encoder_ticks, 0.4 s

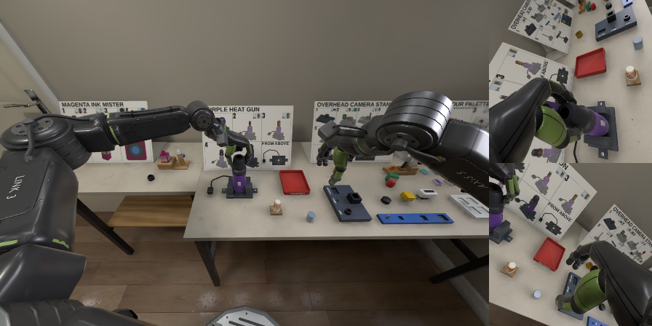R joints 86 42 -63 118 -114 95 -123, 467 -123 250, 1 0 -100, 98 21 0, 56, tips 15 11 124, 23 82 125, 6 82 125, -10 40 66, -22 39 60. L joints 101 47 -100 96 96 -50 1, 539 145 167, 0 0 -100, -67 74 0, 36, tips 14 -22 124, 24 -72 125, 6 -73 125, -10 -41 62, -21 -39 56. Torso joints 356. Base. Camera 105 20 553, 73 18 -66, 23 -97 0
3031,2525,1336,3394,753,3126,650,56,15,11,124,23,82,125,6,82,125,-10,40,66,-22,39,60,3199,2581,909,3142,3144,1476,2061,36,14,-22,124,24,-72,125,6,-73,125,-10,-41,62,-21,-39,56,356,0,0,2048

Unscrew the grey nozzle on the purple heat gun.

3032,2526,1336,3394,754,3127,650,56,15,11,124,23,83,125,6,82,125,-10,40,66,-21,39,60,3243,2537,868,3255,2815,1330,2748,21,19,-52,114,22,-54,121,5,-55,119,-10,-41,58,-21,-40,53,355,0,0,2048
